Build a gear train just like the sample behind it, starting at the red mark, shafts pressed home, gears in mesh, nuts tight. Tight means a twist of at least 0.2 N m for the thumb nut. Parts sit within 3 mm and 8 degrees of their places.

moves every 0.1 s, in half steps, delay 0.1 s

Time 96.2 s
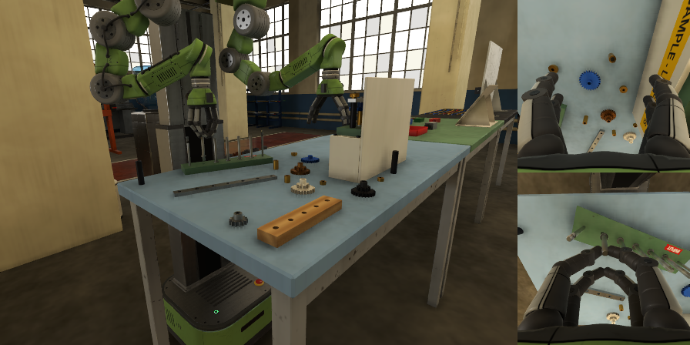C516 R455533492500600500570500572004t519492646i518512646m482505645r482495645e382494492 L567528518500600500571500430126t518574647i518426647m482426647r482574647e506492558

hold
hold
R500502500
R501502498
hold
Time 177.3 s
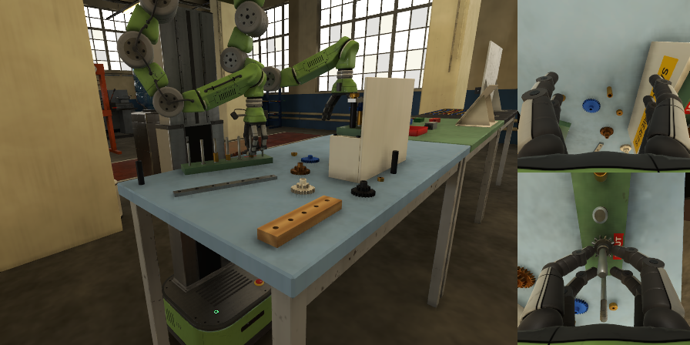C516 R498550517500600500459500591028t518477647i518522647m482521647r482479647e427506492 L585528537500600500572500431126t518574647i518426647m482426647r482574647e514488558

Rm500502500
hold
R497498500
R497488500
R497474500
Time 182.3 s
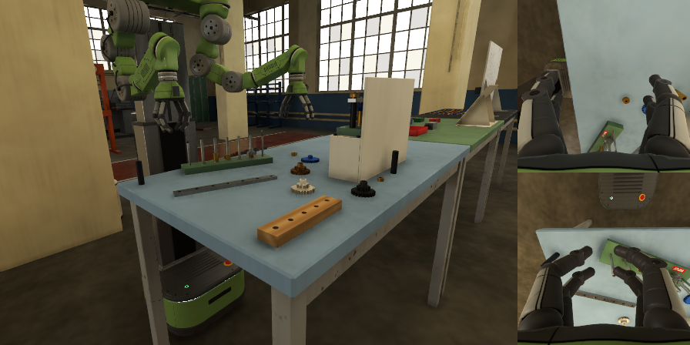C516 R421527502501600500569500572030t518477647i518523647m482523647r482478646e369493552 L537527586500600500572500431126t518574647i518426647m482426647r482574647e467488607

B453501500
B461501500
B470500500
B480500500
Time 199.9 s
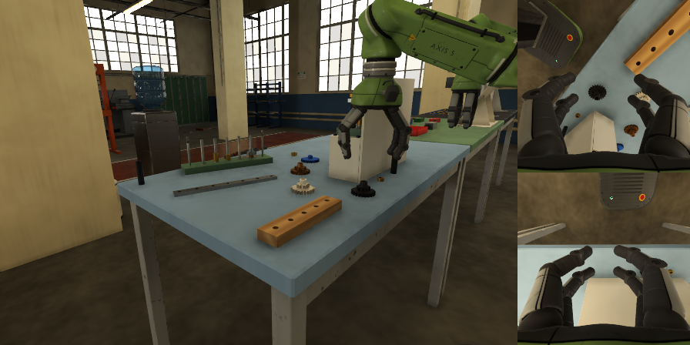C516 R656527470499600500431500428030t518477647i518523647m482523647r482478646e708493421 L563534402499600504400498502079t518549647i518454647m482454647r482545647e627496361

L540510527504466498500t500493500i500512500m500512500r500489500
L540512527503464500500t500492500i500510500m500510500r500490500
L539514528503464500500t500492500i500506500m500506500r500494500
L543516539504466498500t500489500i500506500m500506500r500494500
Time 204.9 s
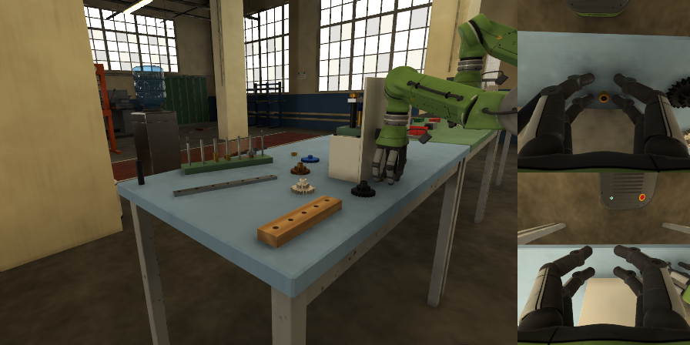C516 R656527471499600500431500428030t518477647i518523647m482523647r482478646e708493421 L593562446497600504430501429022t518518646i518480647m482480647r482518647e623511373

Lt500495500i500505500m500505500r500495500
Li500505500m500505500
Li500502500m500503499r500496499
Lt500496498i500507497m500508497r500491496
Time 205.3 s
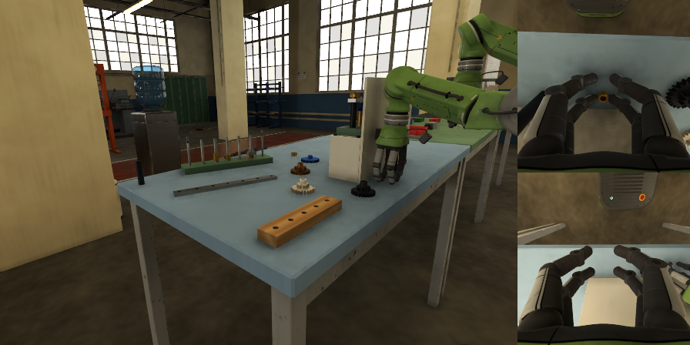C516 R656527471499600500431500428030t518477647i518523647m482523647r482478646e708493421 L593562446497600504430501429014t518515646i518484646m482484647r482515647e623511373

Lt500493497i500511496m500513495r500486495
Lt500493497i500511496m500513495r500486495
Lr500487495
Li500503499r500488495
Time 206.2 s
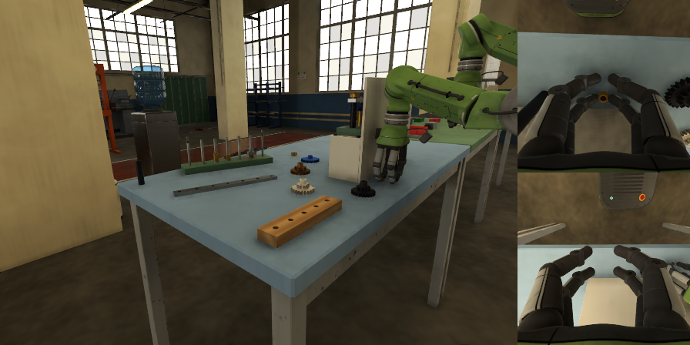C516 R656527471499600500431500428030t518477647i518523647m482523647r482478646e708493421 L593561445497600503430500429011t518514646i518487647m482484648r482515648e623511373

L503488492
L505488489
L509486484m500503499r500498499
L511482478r500497499
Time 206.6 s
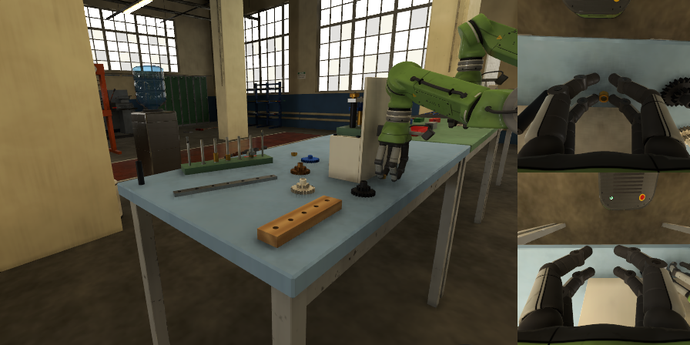C516 R656527471499600500431500428030t518477647i518523647m482523647r482478646e708493421 L594558443497600504430500429012t518514647i518486647m482485647r482516647e624511371

L510480470m500503499
L506478465r500496499
L492480460m500503498
L475484457
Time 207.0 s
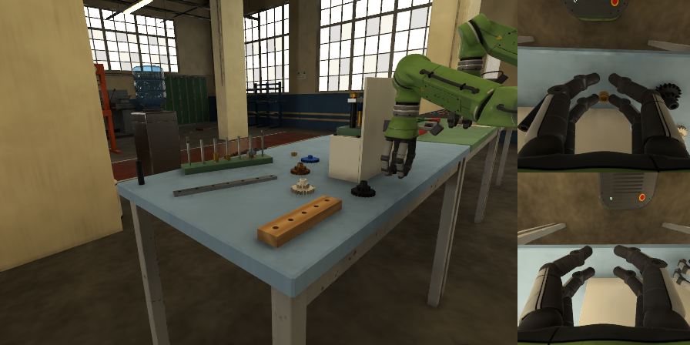C516 R656527471499600500431500428030t518477647i518523647m482523647r482478646e708493421 L595554436497600504430501429012t518514647i518486647m482485647r482515647e626510366

L468486456r500496498
L468486456
L468486456r500495498
L468486456m500504499
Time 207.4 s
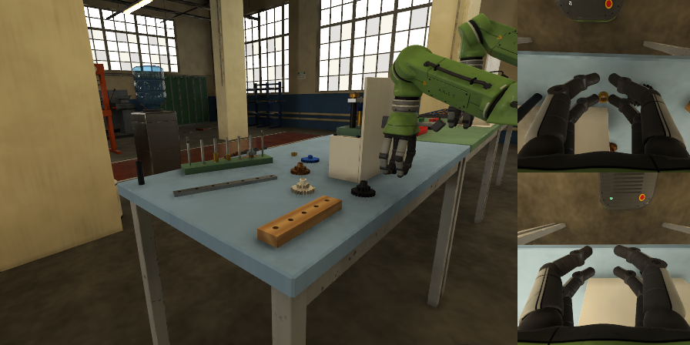C516 R656527470499600500431500428030t518477647i518523647m482523647r482478646e708493421 L588551427497600504430501429012t518514647i518486647m482485646r482515646e628509361

L468486456
L468488459
L473490465
L477490471m500505499r500495499
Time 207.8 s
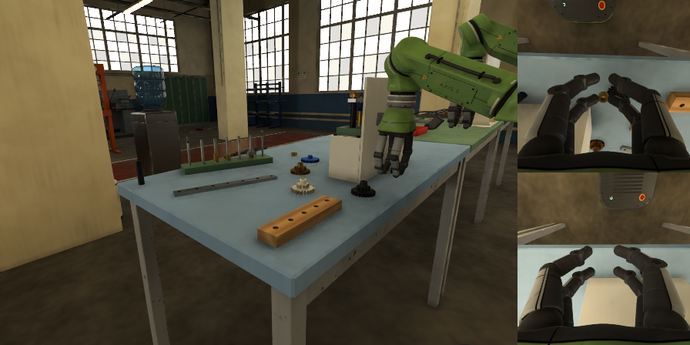C516 R656527470499600500431500428030t518477647i518523647m482523647r482478646e708493421 L581549419497600504430501429012t518514647i518486647m482485647r482515646e629508359

L482492477
L489494482
L494498488
hold
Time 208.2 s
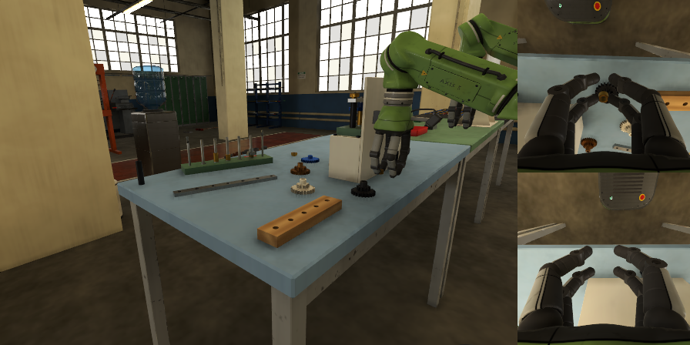C516 R656527470499600500431500428030t518477647i518523647m482523647r482478646e708493421 L578547414497600504430501429012t518514647i518486647m482485647r482515647e630508359

hold
Lm500506498
Lr500494499
hold
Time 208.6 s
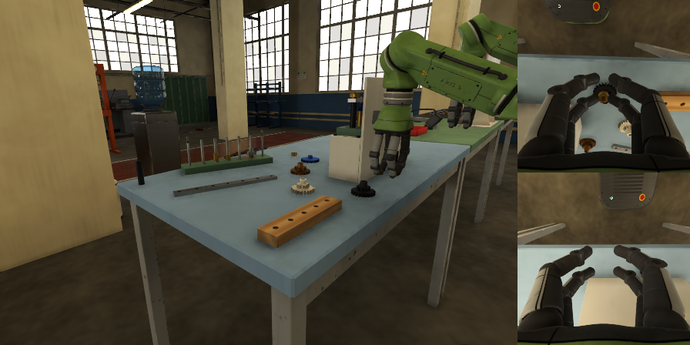C516 R656527470499600500431500428030t518477647i518523647m482523647r482478646e708493421 L578547414497600503430500429012t518514647i518486647m482485647r482515647e630508359

Lr500494498
hold
R498500499
R491504496
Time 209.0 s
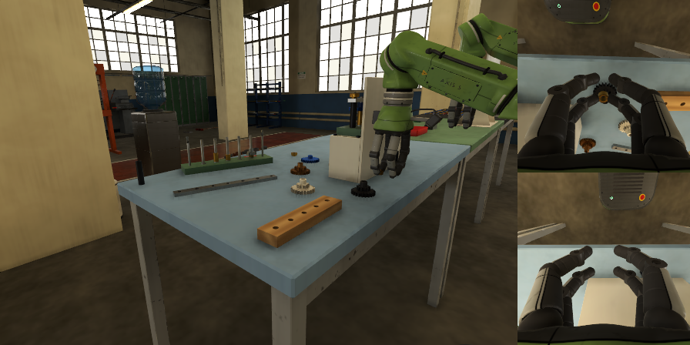C516 R656527470499600500431500428030t518477647i518523647m482523647r482478646e708493421 L578547414497600503430500429012t518514647i518486647m482485647r482514647e630508359

R479508492502500501500 Lm500506498
R463514486503500502500
R450518483502500504500e491514518 Lr500494497e500502500
R437522478502502504500e486510522 Lm500507497
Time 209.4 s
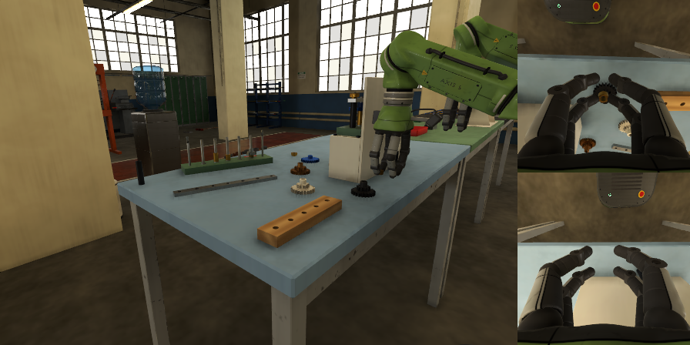C516 R648530468498600502431500428030t518477647i518523647m482523647r482478646e707496424 L578547414497600503430500429012t518514647i518486647m482485647r482514647e630508359

R425526474504502505500e479510525 Le499494502
R416530473505502506500
R414530472504500508500e462524524
R416530476504500508500
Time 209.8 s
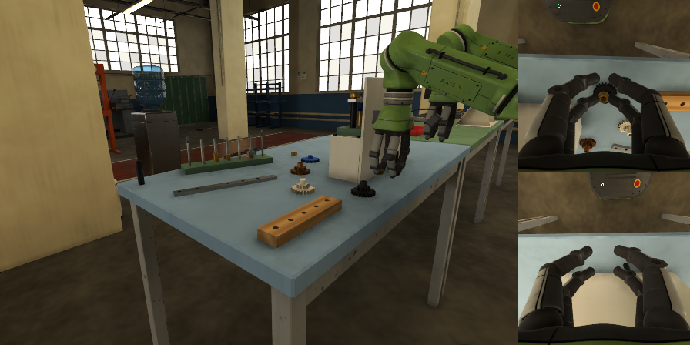C516 R628538462495600505430501428030t518477647i518523647m482523647r482477646e700500430 L578547415497600503430500429012t518514647i518486647m482486646r482515646e630508359

R421530479504502508500 Lr500493498
R433528490
R448526499
R466520505
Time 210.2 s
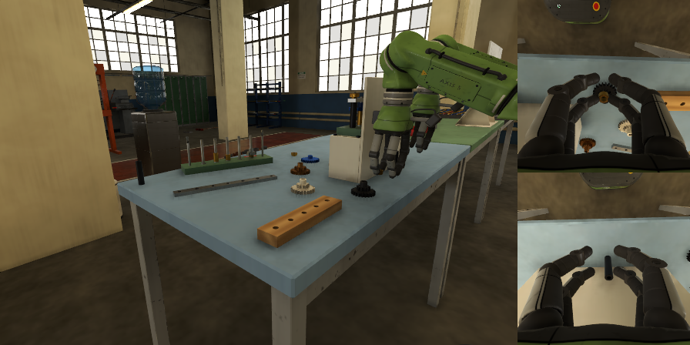C516 R615544461493600507430500429030t518477647i518523647m482523647r482477646e690504434 L578547415497600503430500429012t518514647i518486647m482486646r482515647e630508359

R480514507 Lm500506498
R492506504 L503498500
R500502500 Lr500492497
hold
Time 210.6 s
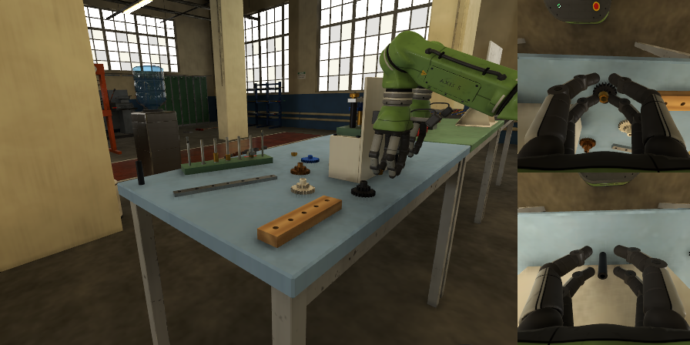C516 R613545461493599507430500429030t518477647i518523647m482523647r482477646e688504434 L578547415497600503430500429012t518514647i518486647m482486646r482515647e630508359

hold
hold
R499502504t500501500e493512502 Le498510503
R496506509
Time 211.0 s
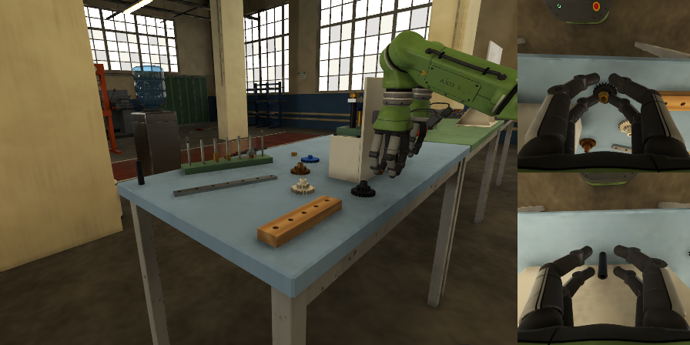C516 R612546462492599507430499429030t518477647i518523647m482523647r482477646e688505435 L578547415497600503430500429012t518514647i518486647m482486646r482515646e629509359

R495508511
R496506509501500498500i500499500m500499500
R496508509 Lr500491497
R497506508
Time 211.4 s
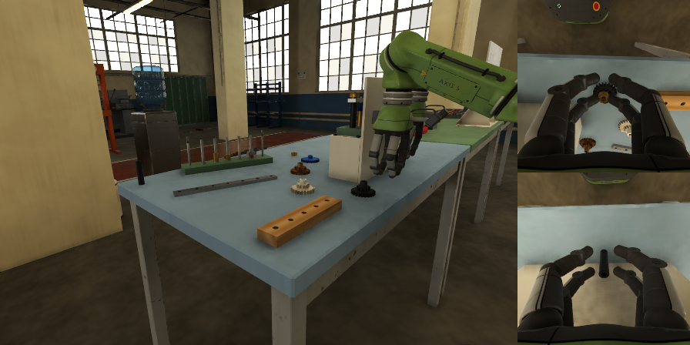C516 R611548465493600507430500429028t518478647i518522647m482522647r482477646e685506435 L578547415497600503430500429012t518514647i518486647m482486647r482514646e629509359

R499504504 Lr500491498
R500500500 Lm500507498
hold
Lr500492497
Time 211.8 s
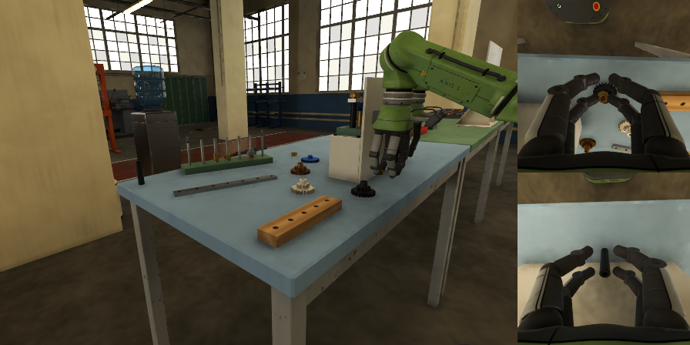C516 R611548465493599507430500429028t518478647i518522647m482522647r482477646e685506436 L578547415497600503430500429012t518514647i518486647m482485647r482514647e629509359

Lm500508498
hold
hold
Lm500509497r500493497
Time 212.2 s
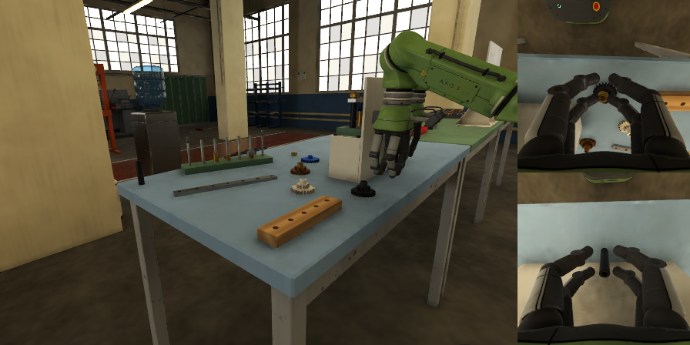C516 R611548465493599507430500429028t518478647i518522647m482522647r482477646e685506436 L578547415497600503430500429012t518514647i518486647m482485648r482513647e629509359

hold
R501498498
Lm500510496
Lr500494497
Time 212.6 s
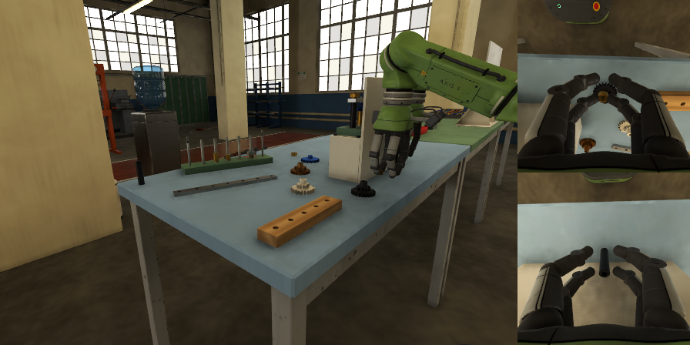C516 R610548465493599507430500429028t518478647i518522647m482522647r482477646e685506436 L578547415497600503430500429012t518514647i518486647m482485647r482514647e629509359

hold
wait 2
R502500497 Lm500509496
hold
hold
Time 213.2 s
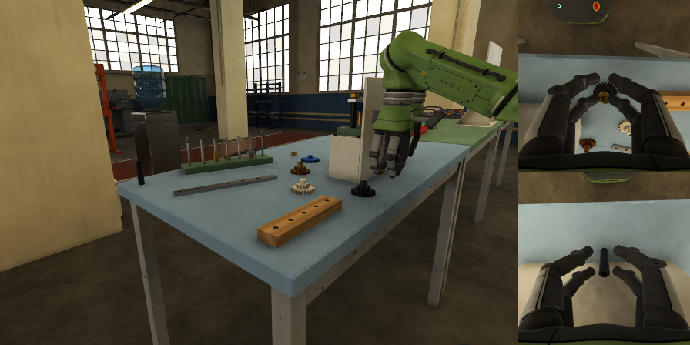C516 R611548465493599507430500429028t518478647i518522647m482522647r482477646e685506436 L578547415497600503430500429012t518514647i518486647m482486646r482515646e629509359

Rt500504500i500496500m500497500r500502500
Rt500506500i500494500m500495500r500505500
Rt500506500 Lm500508497r500492497
Rt500506500i500494500m500495500r500505500
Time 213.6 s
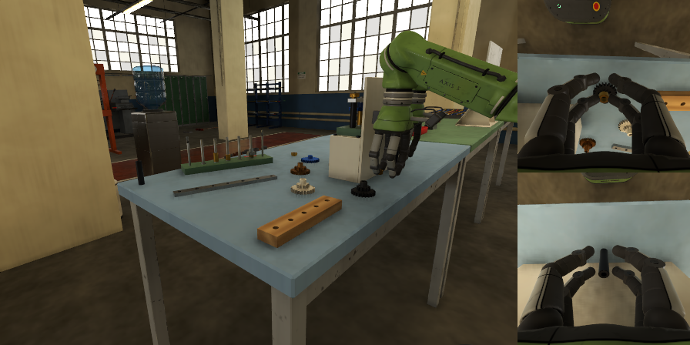C516 R611548465493599507430500429020t518482647i518518647m482519647r482480646e685506436 L578547415497600503430500429012t518514647i518486647m482487646r482515646e629509359

Rm500495500r500505500 Lr500491497
Rt500501499i500499499m500499500r500502500
Rt500505498i500494497m500494498r500505498
Rt500501500i500499500m500498500r500503500 Lm500508498
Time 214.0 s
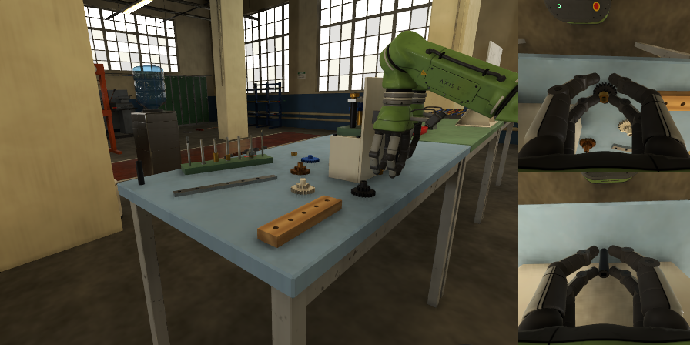C516 R611548465493599507430500429011t518486646i518513646m482515647r482484646e685506436 L578547415497600503430500429012t518514647i518486647m482487646r482515646e629509359

Rm500497500r500503500
Rt500498501i500502501r500503500 Lm500507498r500490498
Rr500504500
Rm500497499 Lm500508497
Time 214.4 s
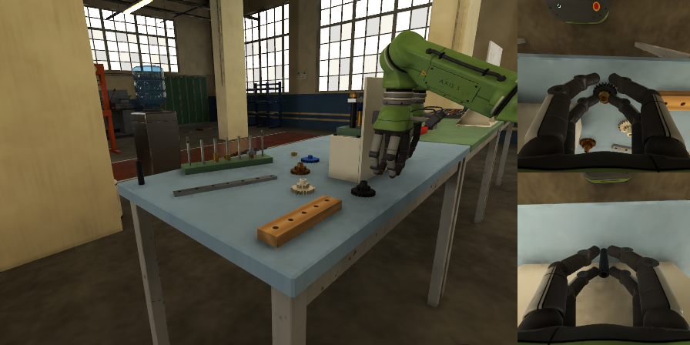C516 R611548465493599507430500429010t518487647i518513646m482515647r482485647e685506436 L578547415497600503430500429012t518514647i518486647m482486647r482514647e629509359

Rm500496499r500504499
Rr500505499
Lr500491496
Rm500495499
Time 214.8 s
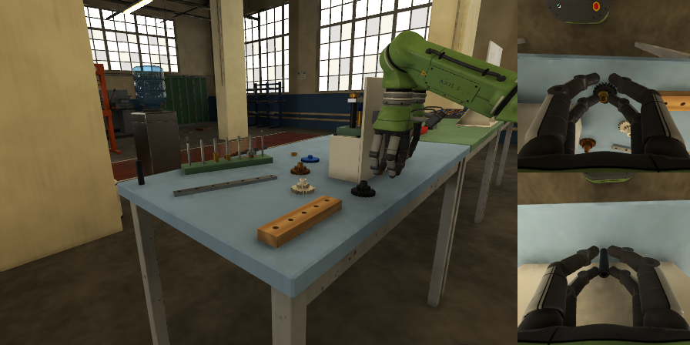C516 R611548465493599507430500429011t518487647i518513646m482515647r482485647e685506436 L578547415497600503430500429012t518514647i518486647m482486647r482514648e629509359

R504496498m500495498r500505498
R504492498 Lr500491496
R504488498
R502488497m500494498r500506498
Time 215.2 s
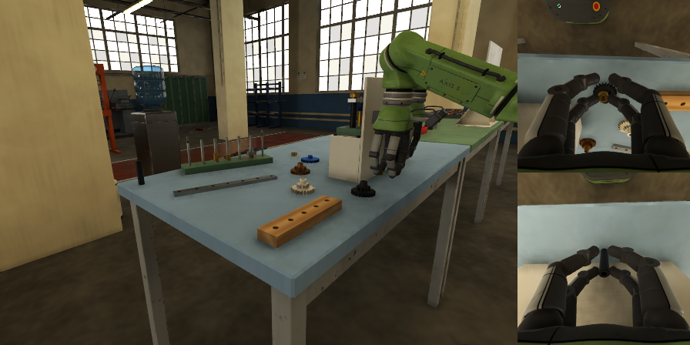C516 R611547464493599507430500429011t518487647i518513646m482515647r482485647e685506435 L578547415497600503430500429012t518514647i518486647m482486647r482514647e629509359

R504488495 Lm500508496r500491496
R508488493
R512486491r500506497
R514482488m500493497
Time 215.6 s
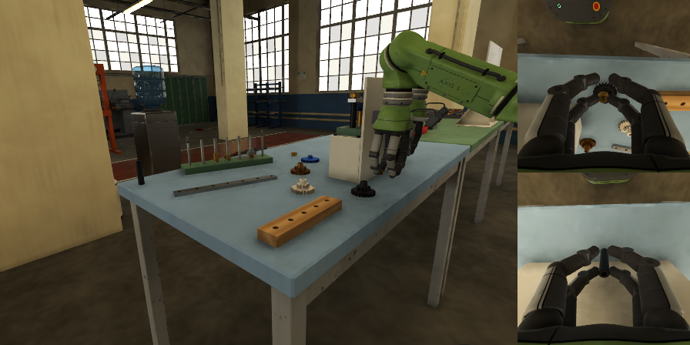C516 R612544463493599507430500429011t518487647i518513646m482515647r482485647e686505435 L578547415497600503430500429012t518514647i518486647m482485646r482514646e629509359

R517478483 Lm500509497
R520476483r500507497
R521476481
R517478483m500493498 Lr500492497
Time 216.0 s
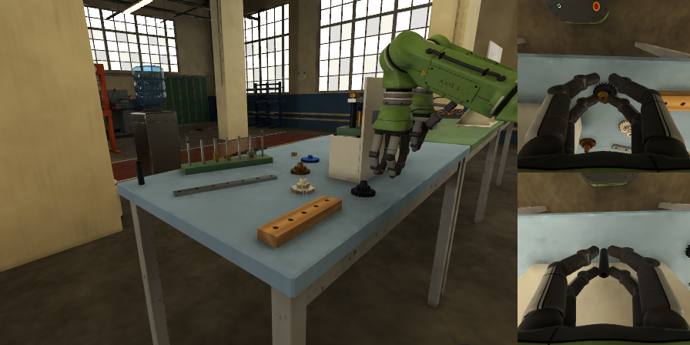C516 R615540460493599507430500429011t518487647i518513646m482514647r482485647e690504434 L578547415497600503430500429012t518514647i518486647m482485646r482514646e629509359

R511486488
Lm500510497
Rm500492497r500508497
hold
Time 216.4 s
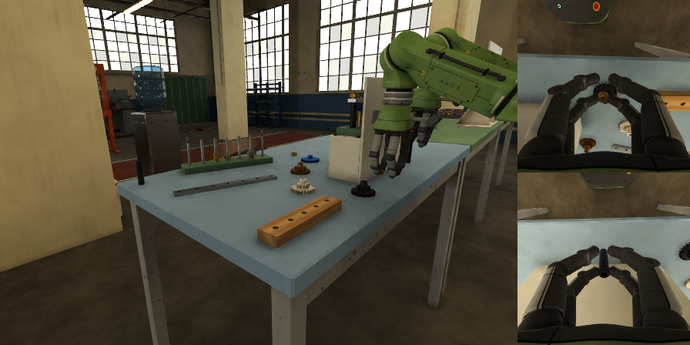C516 R617538458493599507430500429011t518487647i518513646m482515647r482485647e691503433 L578547415497600503430500429012t518514647i518486647m482485646r482514646e629509359

hold
Rm500492497
R503498500 Lm500510497
R508492503m500491497r500509497 L502494497
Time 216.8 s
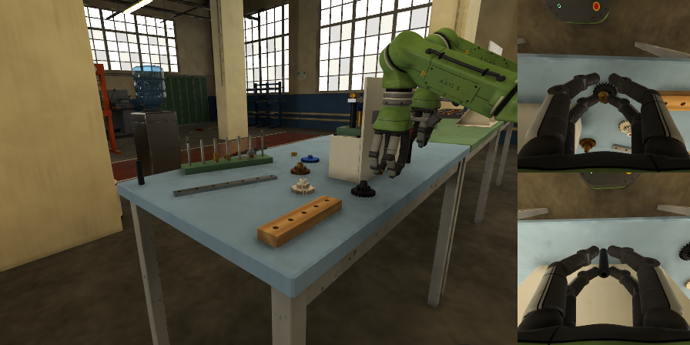C516 R617538459493599507430500429011t518487647i518513646m482514647r482485647e691503433 L578547415497600503430500429012t518514647i518486647m482486647r482514646e629509359

R514484508 L501490496
R518476513 L501486496
R521470515 L499484494r500492498
R527466517 L499478494
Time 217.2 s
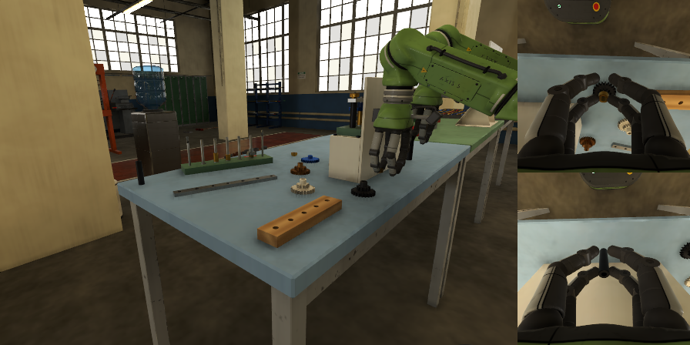C516 R620534461493599507430500429011t518487647i518513646m482514647r482486647e692501433 L577545414497600504430500429012t518514647i518486647m482486647r482514646e629508360

R530460520r500510497 L499476492m500510496
R532458521 L497472490
R532458521498500499500 L495470489
R532458524m500490496 L497468490
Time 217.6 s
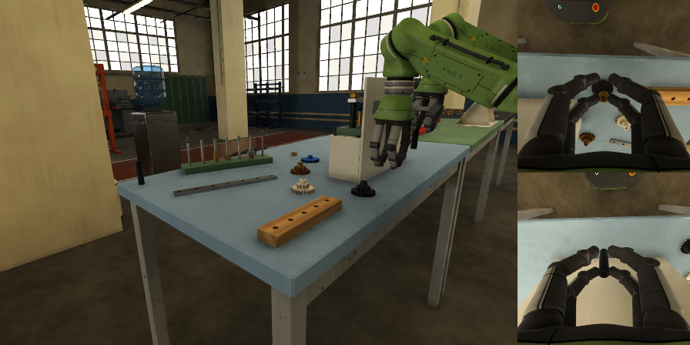C516 R626526465493599507430500429011t518487647i518513646m482514647r482486647e695495433 L577540412497600504430500429012t518514647i518486647m482487646r482515647e629505360

R531458522 L497468490r500491496
R529462521501500498500 L497472490m500501500r500498499
R526466519 L499476492m500494502r500505501
R523470517r500510496 L500478493m500493503r500506502
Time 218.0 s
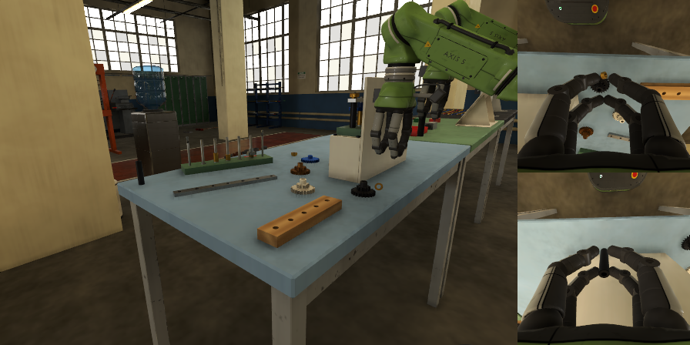C516 R632518470493600506430500429011t518487647i518513646m482514647r482486647e697488432 L576533411497600504430500429012t518514647i518486647m482493644r482508645e629501360

R518474513m500490496 L499482494m500494502
R516482509r500511496 L498486496
R511488505m500489496 L498488496
R506492502
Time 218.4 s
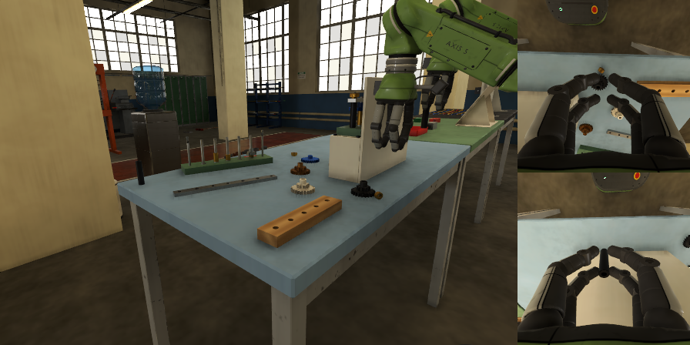C516 R636513473493600506430500429011t518487647i518513646m482514647r482486647e698485431 L575530410497600504430500429012t518514647i518486647m482487647r482513646e629498360

R503496500
hold
hold
hold
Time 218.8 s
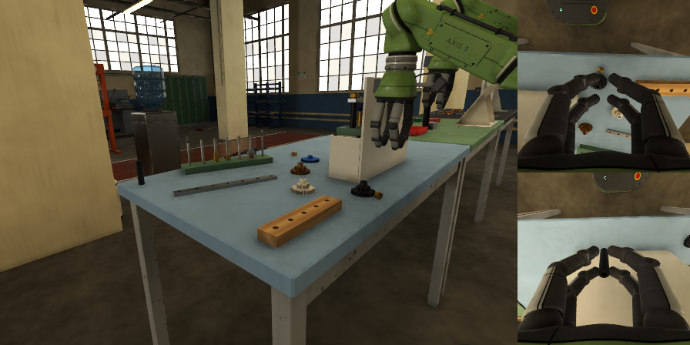C516 R636513473494600507430500429011t518487647i518513646m482514647r482486647e698484431 L575530410497600503430500429012t518514647i518486647m482486647r482514646e629498360

hold
hold
B500501500
Rm500488496r500512495 B500502500
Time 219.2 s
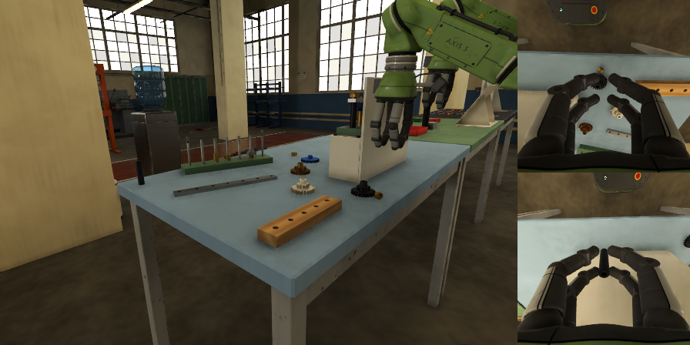C516 R636513473494600507430500429011t518487647i518513646m482514647r482486647e698484431 L575530410497600503430500429012t518514647i518486647m482486647r482514646e629498360

B499504500
B499505500
Rm500488495 B499507500
B499508500
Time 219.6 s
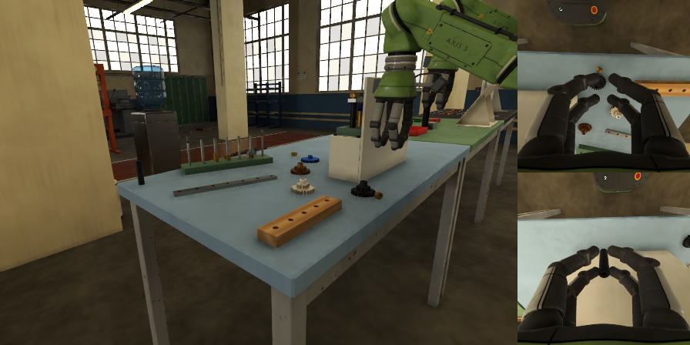C516 R635513472494600507430500429011t518487647i518513646m482514647r482486647e696484429 L574530408497600503430500429012t518514647i518486647m482486647r482514646e627498358

B498509500
B498509500
B499510500
B499510500
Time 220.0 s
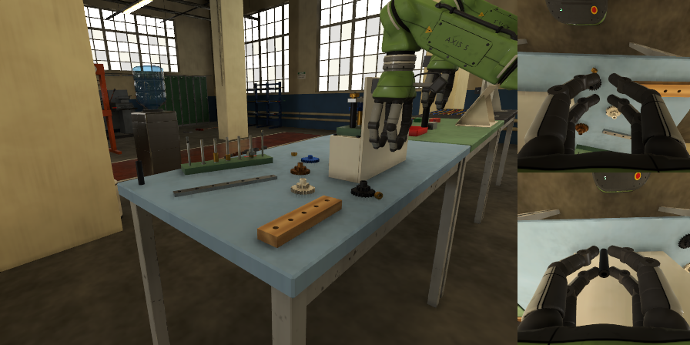C516 R633513469494600507430500429011t518487647i518513646m482514647r482486647e694484426 L572530405497600503430500429012t518514647i518486647m482486647r482514646e625498355

Rr500512495 B498510499
Rm500487495 B498510499
B499509500
B499508500
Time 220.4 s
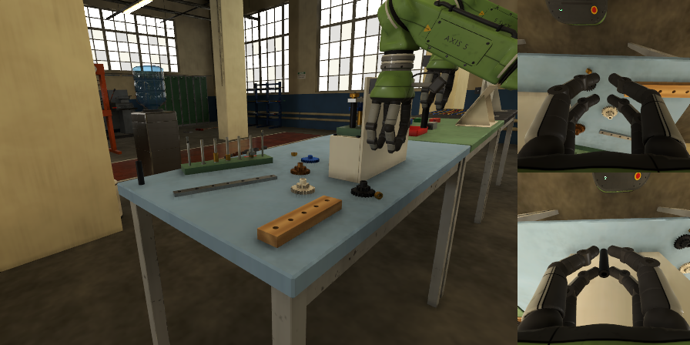C516 R630513465494600507429500429011t518487647i518513646m482514647r482486647e692484422 L569530401497600503430500429012t518514647i518486647m482486647r482514646e623498351

B499507500
B499506500
Rm500487494 B499504500
Rr500513494 B500503500
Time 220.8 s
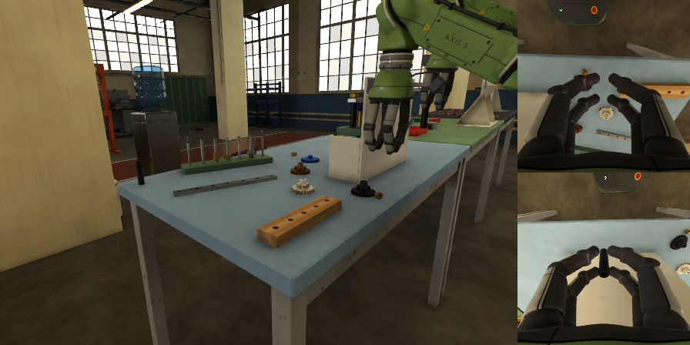C516 R628513463494600507429500429011t518487647i518513646m482514647r482486647e690484420 L567530399497600503430500429012t518514647i518486647m482486647r482514646e621498349

hold
hold
B499502500
B499504500
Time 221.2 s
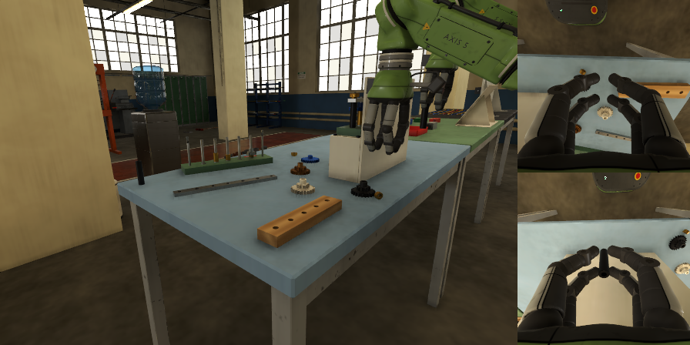C516 R628513462494600507429500429011t518487647i518513646m482514646r482486646e690484420 L567530399497600503430500429012t518514647i518486647m482486647r482514646e621498349

B499506500
Rr500513495 B499507500
B499508500
B499509500
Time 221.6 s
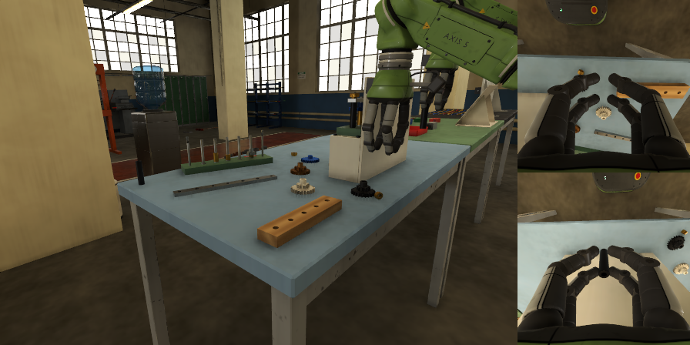C516 R627513460494600507429500429011t518487647i518513646m482514646r482486646e688484417 L566530397497600503430500429012t518514647i518486647m482486647r482514646e619498346

B498510500
Rr500514495 B498510500
B498510499
Rm500487495 B499510499
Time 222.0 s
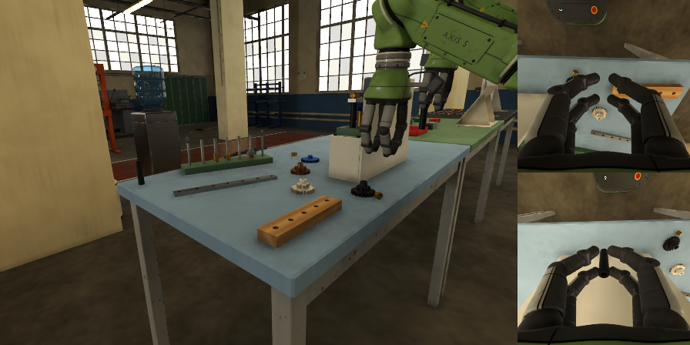C516 R624513456494600507429500429011t518487647i518513646m482514646r482486647e686484414 L563530393497600503429500429012t518514647i518486647m482486647r482514646e617498343

B499509500
B499509500
Rm500486495 B498508500
B499507500
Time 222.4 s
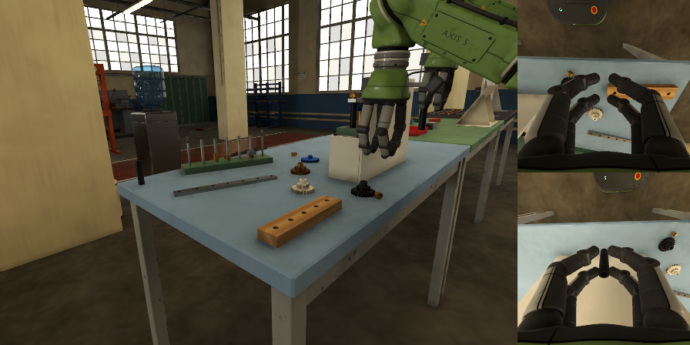C516 R622513453494600507429500429011t518487647i518513646m482514646r482486647e683484411 L561530390497600503429500429012t518514647i518486647m482486647r482514646e614498340

R503498500 B499506500
B499504500
B499502500
hold
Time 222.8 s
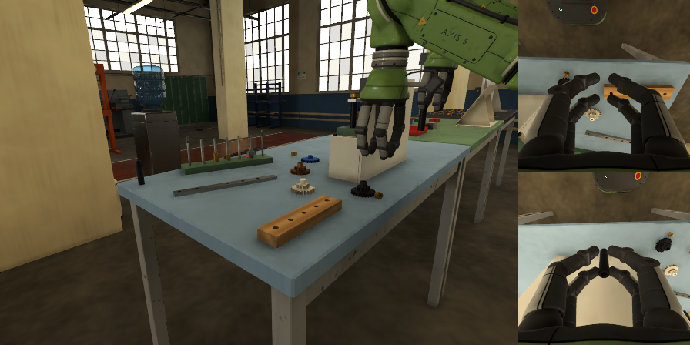C516 R621513452494600507429500429011t518487647i518513646m482514647r482486647e682484409 L560530388497600504429500429012t518514647i518486647m482486647r482514646e613498338

B500501500
Rr500515494 B500503500
B500504500
B499506500
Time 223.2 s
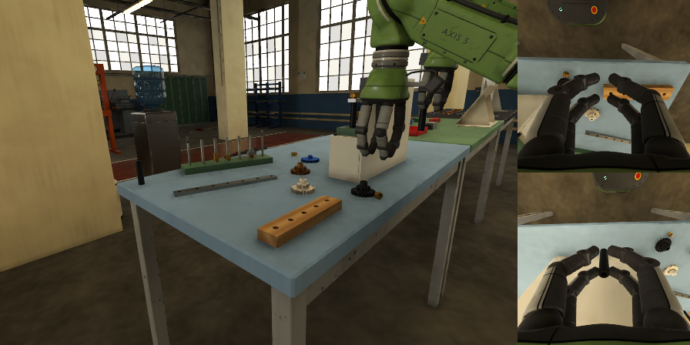C516 R621513451493600506429500429011t518487647i518513646m482514647r482486647e682484408 L560529388497600503429500429012t518514647i518486647m482486647r482514646e613498337

B499507500
B499508500
B499509500
B498510500
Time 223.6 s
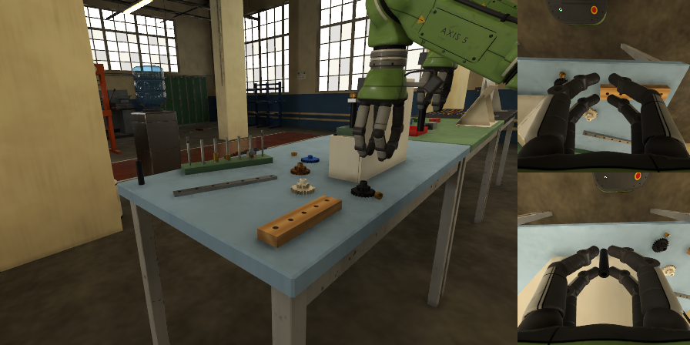C516 R618513449494600507429500429011t518487647i518513646m482514647r482486647e680484406 L557530385497600503429500429012t518514647i518486647m482486647r482514646e611498335

B498510500
Rm500485494 B498510500
B499510499
B499510499
